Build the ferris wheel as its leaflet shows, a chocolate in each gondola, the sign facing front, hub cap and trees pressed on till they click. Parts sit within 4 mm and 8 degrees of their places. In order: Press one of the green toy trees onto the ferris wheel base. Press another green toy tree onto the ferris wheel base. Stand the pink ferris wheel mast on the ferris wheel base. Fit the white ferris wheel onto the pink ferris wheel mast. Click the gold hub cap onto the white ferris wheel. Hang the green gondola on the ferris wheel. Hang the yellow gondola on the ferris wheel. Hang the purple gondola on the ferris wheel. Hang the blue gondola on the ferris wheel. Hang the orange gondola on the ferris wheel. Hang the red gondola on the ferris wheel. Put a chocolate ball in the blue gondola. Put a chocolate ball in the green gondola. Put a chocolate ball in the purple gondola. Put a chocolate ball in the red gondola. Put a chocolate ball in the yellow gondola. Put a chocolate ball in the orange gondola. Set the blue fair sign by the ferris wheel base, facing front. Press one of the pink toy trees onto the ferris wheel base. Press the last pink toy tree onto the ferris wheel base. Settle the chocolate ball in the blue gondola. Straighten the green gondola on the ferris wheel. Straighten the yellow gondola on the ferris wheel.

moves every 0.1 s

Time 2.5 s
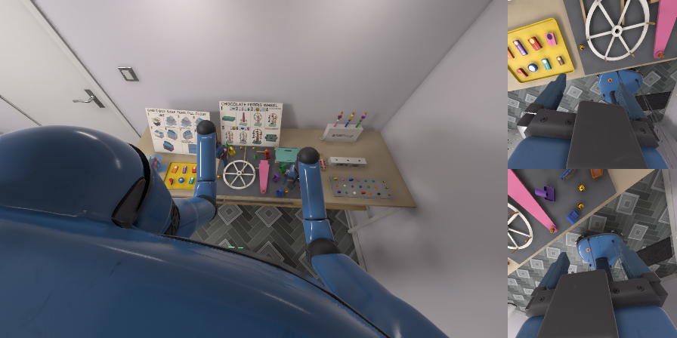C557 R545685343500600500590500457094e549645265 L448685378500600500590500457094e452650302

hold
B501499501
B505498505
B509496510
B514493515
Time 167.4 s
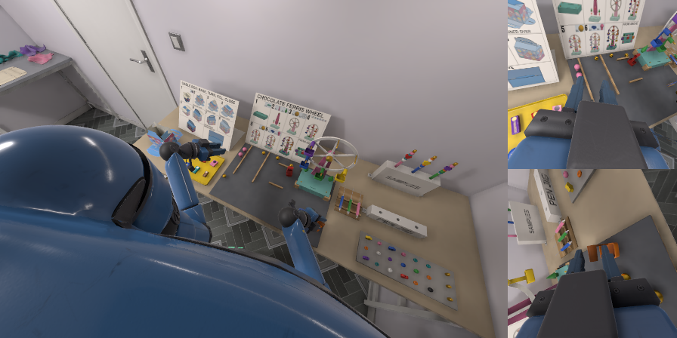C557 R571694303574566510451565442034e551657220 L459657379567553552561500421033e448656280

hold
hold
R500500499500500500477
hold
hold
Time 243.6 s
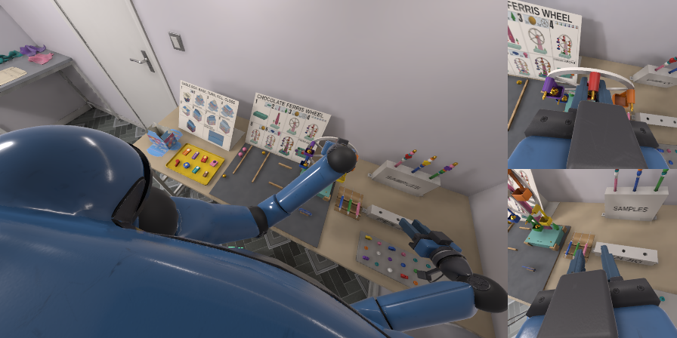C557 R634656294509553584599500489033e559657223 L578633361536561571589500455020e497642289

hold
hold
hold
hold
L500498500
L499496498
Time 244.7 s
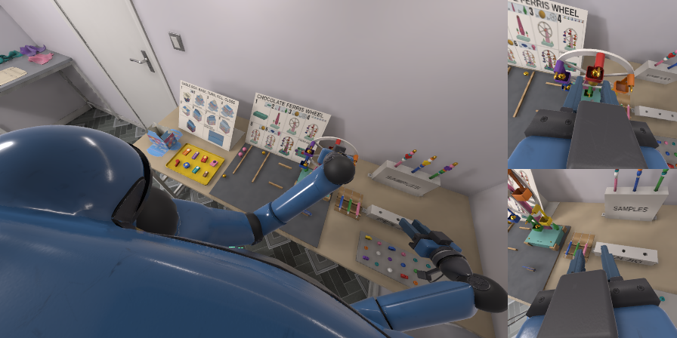C557 R634656294509553584599500489033e559657223 L570631351533560573591500459036e493646284

L459522502498484500500
L458528514498483500500
L460530521498484500500
L463531525498485500500
L464531527499486501500
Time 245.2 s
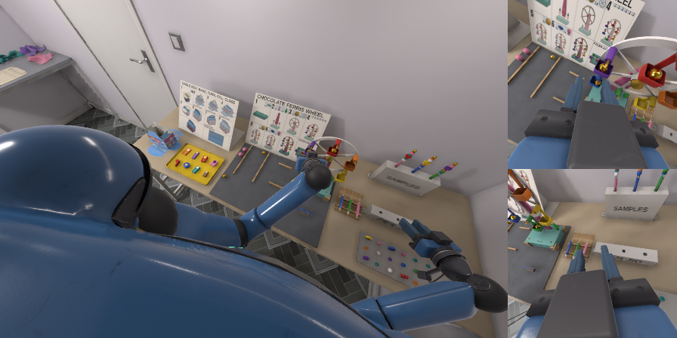C557 R634656294509553584599500489033e559657223 L548646358511563577599498488036e481651281

L467531530499486501500
L470530532499487500500
L470529532499487500500
L469529531498487500500
L468528531499488500500
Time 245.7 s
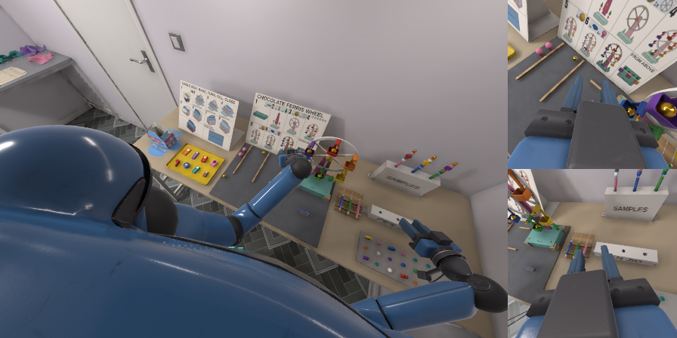C557 R634656294509553584599500489033e559657223 L530664376491565575599499514036e476652285

L468528532499488500500
L471529534499487500500
L475529536499487500500
L481527538498486500500
L485525541498486500500
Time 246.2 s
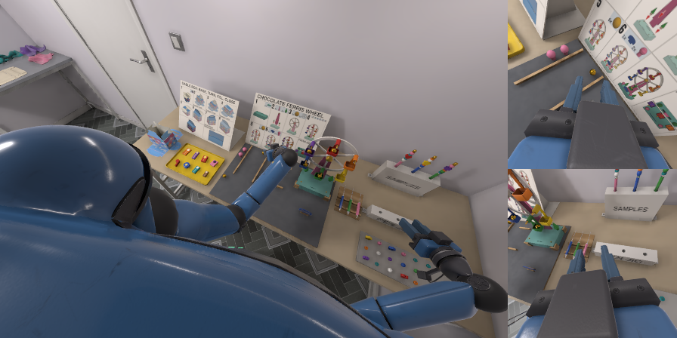C557 R634656294509553584599500489033e559657223 L515680396472567569592500538036e479649296

L488522542499487500500
L490521540499488499500
L494522527499492499500
L497524513500496500500
L500517504
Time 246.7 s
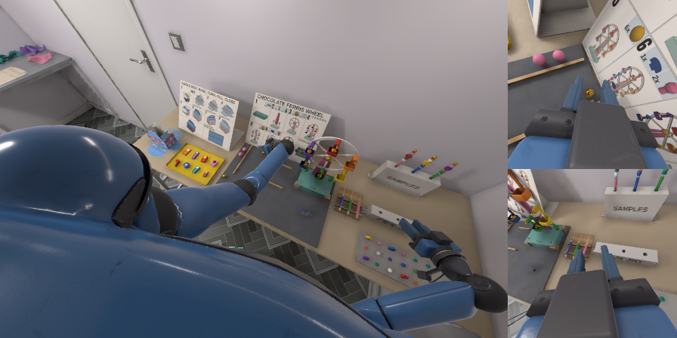C558 R634656294509553584599500489033e559657222 L509694413459568561583500555036e487637313

L501505500
hold
hold
hold
hold
hold
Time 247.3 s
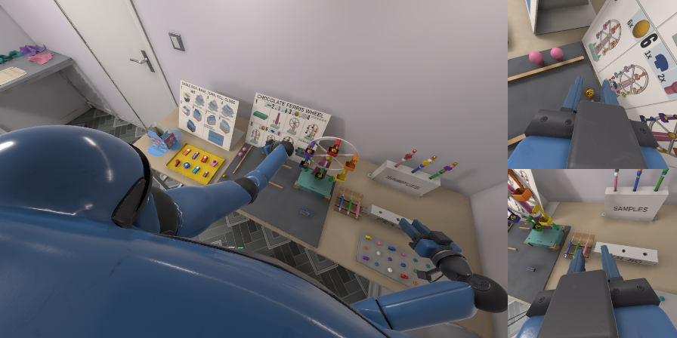C557 R634656294509553584599500489033e559657223 L509695413460568561584500555036e487636314

L501500501
hold
hold
hold
L500508499
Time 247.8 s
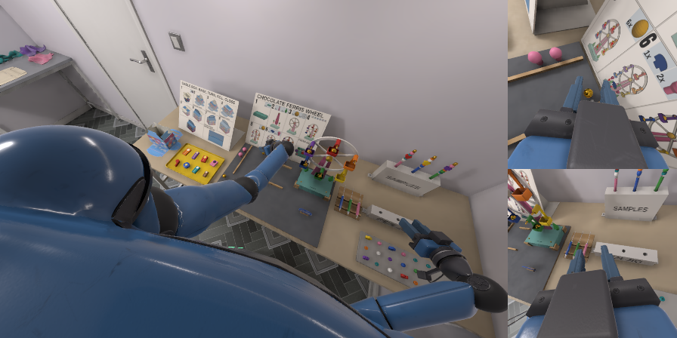C557 R634656294509553584599500489033e559657223 L510696413460568561584500555036e488636314

L500515498
L500515498
L500511499
L500509500
L500507500
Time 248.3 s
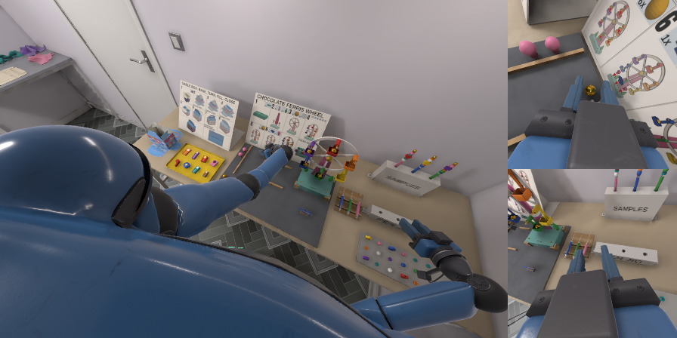C557 R634656294509553584599500489033e559657223 L510703413460568561583500555036e489634316

L500504499
hold
L500500500
L500500500
hold
L500500500500500500481
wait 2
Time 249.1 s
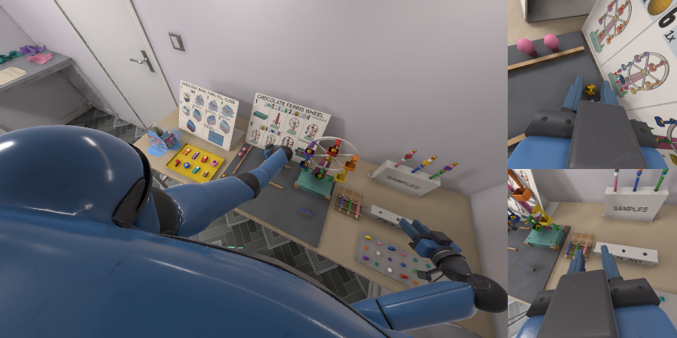C557 R634656294509553584599500489033e559657223 L510704413460568561584500555029e490633317

hold
L500499500500500500493
hold
hold
L500495499
L500488499
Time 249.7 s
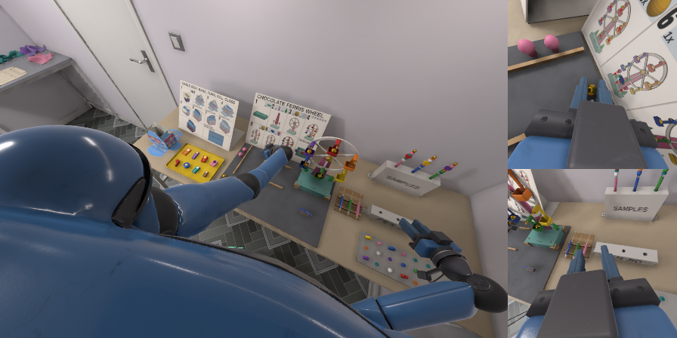C557 R634656294509553584599500489033e559657223 L510703412460568561584500555021e489634316

L500481499
L500478499
L499486499
L500495500
hold
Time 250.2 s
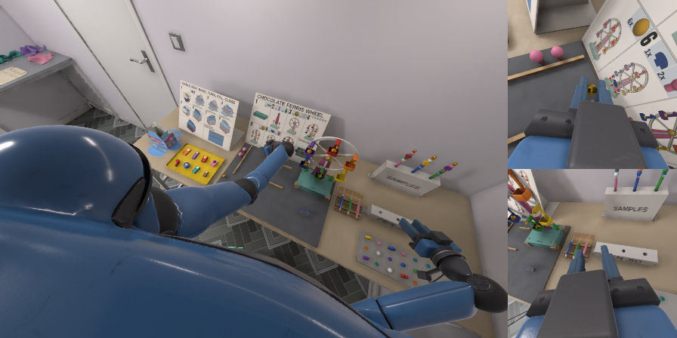C557 R634656294509553584599500489033e559657223 L510695412460568561584500555021e488637313

hold
L509493481500504500500
L517484461501509500500
L519481455502511500500
L520479457502511500500
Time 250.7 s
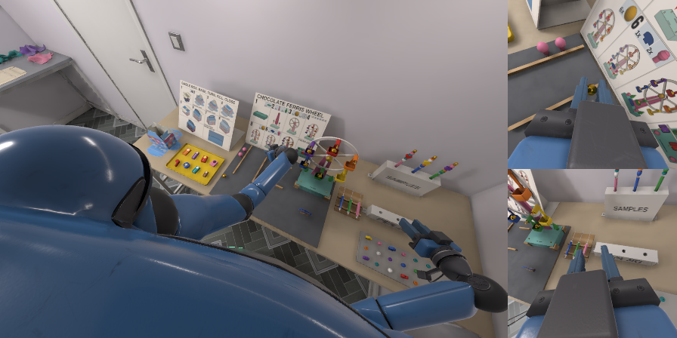C557 R634656294509553584599500489033e559657223 L516689399467567566589499545021e483646300

L523481459502511501500
L525482460502512501500
L528482460502514501500
L531483460503515500500
L534485462503516500500
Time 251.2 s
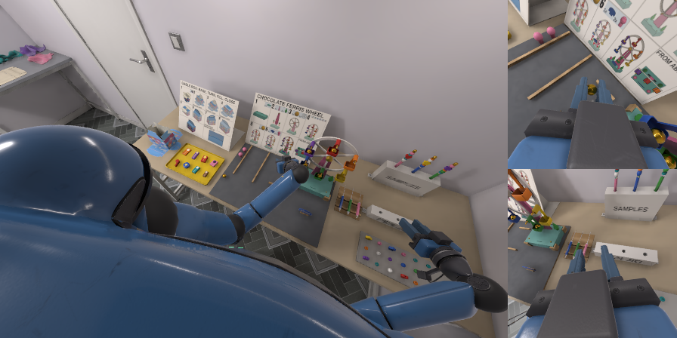C558 R634657294509553584599500489033e559657223 L531679376485564575598498522021e477652284

L537487464503517500500
L539489466503517500500
L539490467503517500500
L538489468504518500500
L538488469504518500500
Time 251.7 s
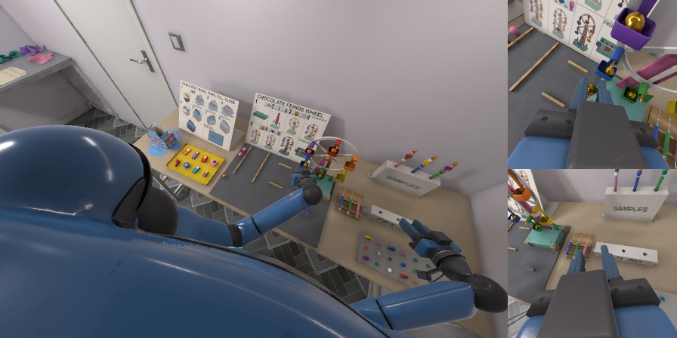C557 R634656294509553584599500489033e559657223 L552672357510559580599499488021e475654277

L541488473503516500500
L545488478503514499500
L549492480503512499500
L551496480502510500500
L550496481502509500500
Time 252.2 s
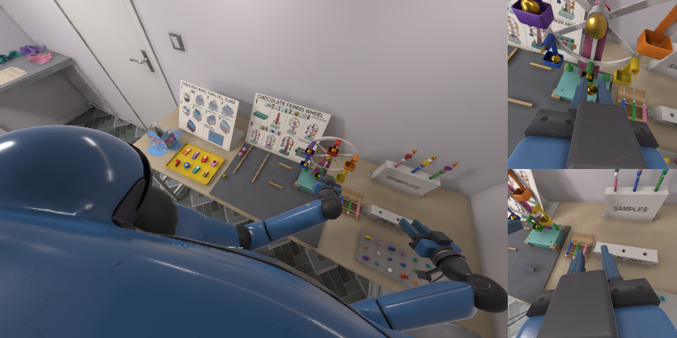C557 R634656294509553584599500489033e559657223 L578668345530554578593500464021e485651276

L546497485502508499500
L533499499501506499500
L519502511
L508502511
hold
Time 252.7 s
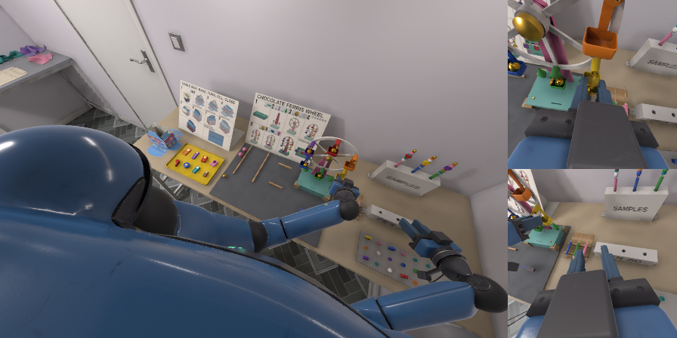C557 R634656294509553584599500489033e559657223 L594668344537552577590500456021e495646278

hold
hold
hold
hold
L504501509
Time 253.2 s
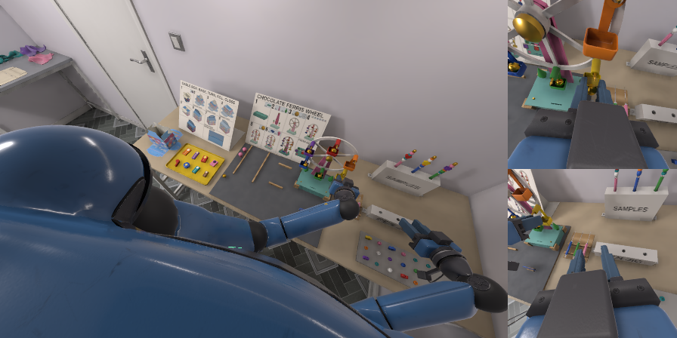C557 R634656294509553584599500489033e559657223 L594667344537552577590500456021e495646279

L509501518
L509501518500501500500
L507502513
L504503508
L502504504
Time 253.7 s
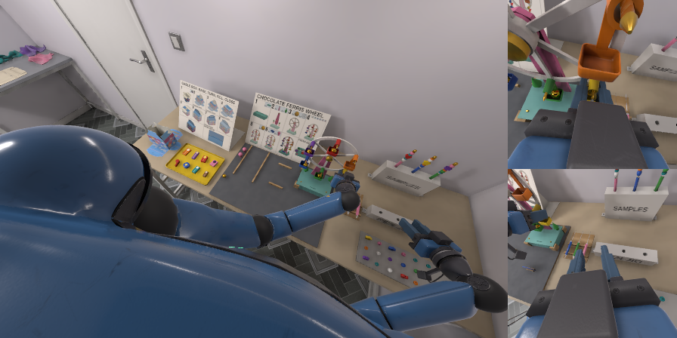C557 R634657294509553584599500489033e559657223 L598669352538552576590500455021e500643282

hold
hold
hold
hold
L500500500500500500515
hold
